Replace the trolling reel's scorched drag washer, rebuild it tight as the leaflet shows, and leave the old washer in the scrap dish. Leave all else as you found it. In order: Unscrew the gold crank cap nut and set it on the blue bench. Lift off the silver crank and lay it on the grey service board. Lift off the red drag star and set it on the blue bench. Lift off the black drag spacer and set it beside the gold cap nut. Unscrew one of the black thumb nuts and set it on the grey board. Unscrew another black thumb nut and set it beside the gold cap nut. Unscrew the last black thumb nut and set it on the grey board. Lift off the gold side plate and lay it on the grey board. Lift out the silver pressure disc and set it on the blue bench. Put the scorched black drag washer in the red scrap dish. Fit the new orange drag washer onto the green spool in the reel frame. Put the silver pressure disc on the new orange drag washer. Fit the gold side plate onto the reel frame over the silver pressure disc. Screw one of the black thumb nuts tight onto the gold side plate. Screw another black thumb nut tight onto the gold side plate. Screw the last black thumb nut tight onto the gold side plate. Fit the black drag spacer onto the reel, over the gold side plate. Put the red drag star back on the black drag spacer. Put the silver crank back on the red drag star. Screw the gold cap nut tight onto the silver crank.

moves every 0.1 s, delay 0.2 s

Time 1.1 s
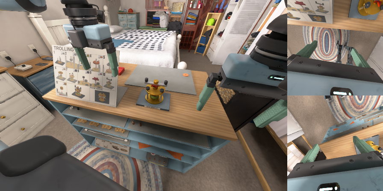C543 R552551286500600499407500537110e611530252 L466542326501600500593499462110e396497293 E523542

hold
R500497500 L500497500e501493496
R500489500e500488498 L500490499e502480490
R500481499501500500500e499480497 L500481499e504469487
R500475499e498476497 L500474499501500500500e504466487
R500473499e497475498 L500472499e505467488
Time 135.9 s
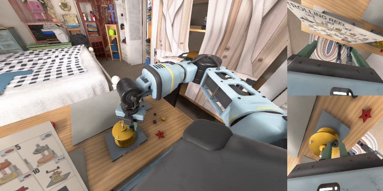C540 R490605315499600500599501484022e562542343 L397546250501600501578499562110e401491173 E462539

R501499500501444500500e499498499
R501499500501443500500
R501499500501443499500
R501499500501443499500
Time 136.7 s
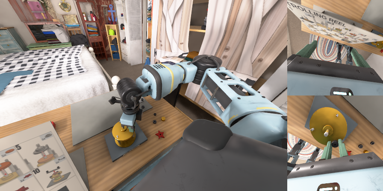C540 R490605315499600499508501600022e562542343 L397546250501600501578499562110e401491173 E462539

R501498500501443500500e501499500
R501498500501444500500
R501498501501444500500
R501498501501443500500e501499500
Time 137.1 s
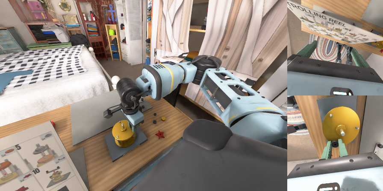C540 R490605315500600499430500571022e562543343 L397546250501600501578499562110e401491173 E462539

R501498501501443500500
R501497501501444500500
R501497501502444500500e500498500
R500497501502444500500
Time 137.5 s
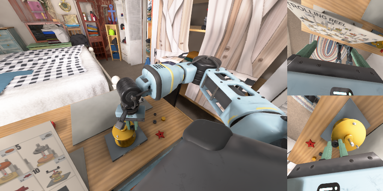C540 R490604315500600499400500493022e562543343 L397546250501600501578499562110e401491173 E462539

R500497501501443500500
R500497501501443500500e501498500
R500499500501444500500
R500500500501445500500
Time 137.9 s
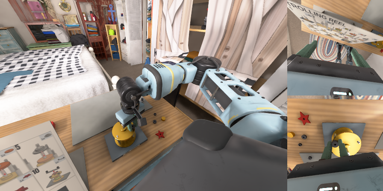C540 R490603315500600500440500420022e562544343 L397546250501600501578499562110e401491173 E462539

R501500500500463500500
R500500500500485500500
R500500500
hold
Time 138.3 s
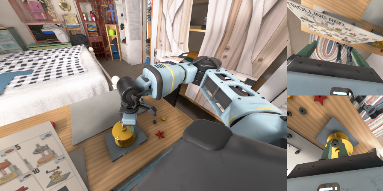C540 R490603315499600500498500400022e562544343 L397546250501600501578499562110e401491173 E462539

hold
R500494500500502500500e498493499
R500487500500506500500
R500481505500517500500
R500478511500529500500
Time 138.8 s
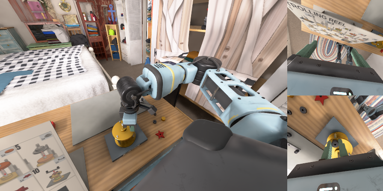C540 R490603315499600500500500400022e562543343 L397546250501600501578499562110e401491173 E462539

R499479521499539500500
R499484530499545500500e506490498
R499490539500547500500
R499495545500547500500
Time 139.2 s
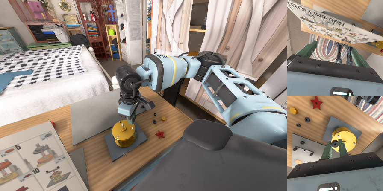C540 R490594320500600500460500408022e564539343 L397546250501600501578499562110e401491173 E462539

R499500547500547500500
R498500548500548501500
R499507543500548501500e499499500
R499515537500548500500
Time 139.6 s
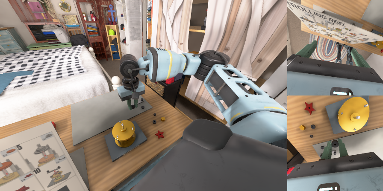C540 R489592339500600500410500457022e566539343 L397547251501600501578499562110e400491173 E462539

R499524529501547500500
R499534521501547500500
R499541515500547501500
R499544512500546501500
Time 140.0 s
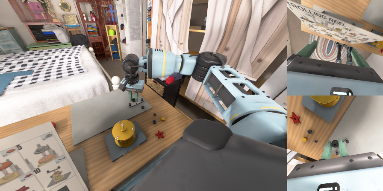C540 R488598356500600500404500528022e564541343 L397547251501600501578499562110e400491173 E462539

R500540508500539501500e496514501
R500535505500529500500
R499524503500517500500
R499517501500507500500
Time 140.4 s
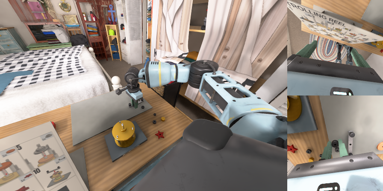C540 R488614361500600500437500578022e562548343 L397547251501600501578499562110e400492173 E462539

R501514500
R501512500
R500507500
hold
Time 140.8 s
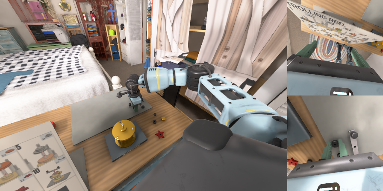C540 R488624361500600500456500590022e560551343 L397546250501600501578499562110e401491173 E462539

R500501500
hold
R500501500500500500515
R500501500500500500512
hold
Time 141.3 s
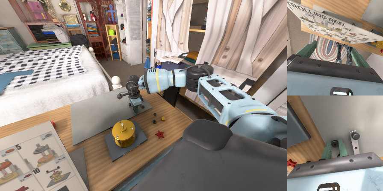C540 R488626361500600500456500590022e560552343 L397546250501600501578499562110e401491173 E462539

R500500500
R500499500
R500493500
R500485499500501500500
R499474497500503501500
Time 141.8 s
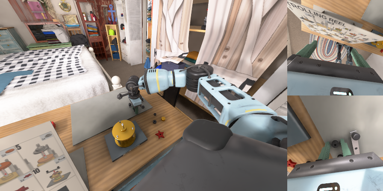C540 R488627361500600500456500590034e560552343 L397546250501600501578499562110e401491173 E462539

R499463494500505500500
R498454492500507500500
R498450490500508500505
R497453482500509500500e503475498
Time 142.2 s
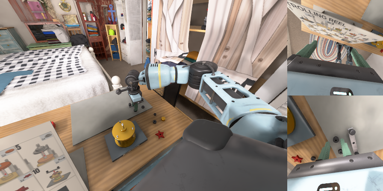C540 R488616360500600500460500591034e562548343 L397546250501600501578499562110e401491173 E462539

R495460472499510500500e499478498
R492473461499510500500
R489487452500510500500
R489497447500509499500
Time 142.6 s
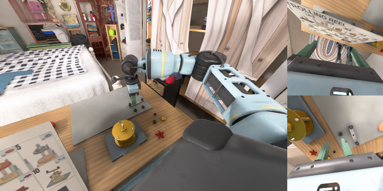C540 R486596352499600500473500596039e563538343 L397546250501600501578499562110e401491173 E462539

R489501447499508499504
R490502452499508500500
R491502458499507501500e482494498
R493502468499505500500
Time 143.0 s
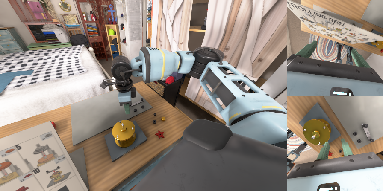C540 R482592330500600500486500599040e558536342 L397546250501600501578499562110e401491173 E462539

R495501478500503500500
R498501488500502500500
hold
hold
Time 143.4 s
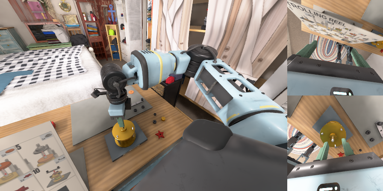C540 R479593316500600500494500600043e551534342 L397546250501600501578499562110e401491173 E462539

R500508500
R500516500
R500522500
R500525500
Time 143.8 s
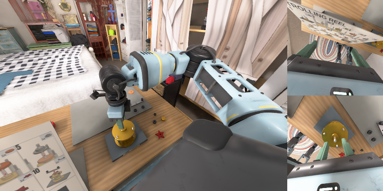C540 R479594315500600500495500600043e551534342 L397546250501600501578499562110e401491173 E462539

R500521500
R499515500
R500507500
R500502500
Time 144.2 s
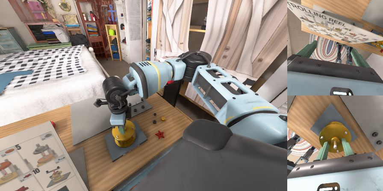C540 R479604315500600500495500600043e550539342 L397546250501600501578499562110e401491173 E462539

hold
R500500500499500500475
hold
hold
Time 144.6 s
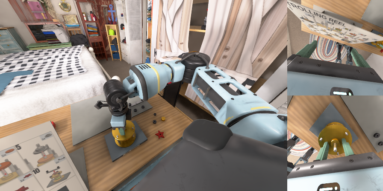C540 R479606315500600500495500600043e550540342 L397546250501600501578499562110e401491173 E462539

hold
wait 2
R500493500
R500485500
R500478500
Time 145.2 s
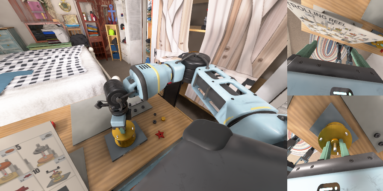C540 R479606315500600499495501600027e550541342 L397546250501600501578499562110e401491173 E462539

R500475500e501485498
R500473500e502484498
R499475503e501487498
R494481514e500492499
